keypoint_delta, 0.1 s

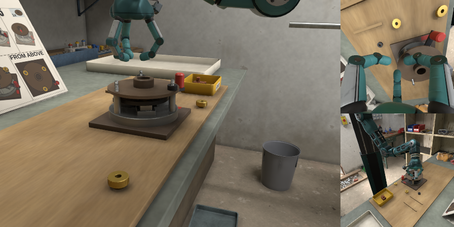R -86 109 672, 0 100 0, 41 0 -91, 31, tips 0 -24 137, 21 12 136, -20 12 136. Base. Camera 237, 1 34 94, 100 -2 0

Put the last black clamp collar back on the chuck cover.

R471506525498500493503500505t500500500i500500500m500500500
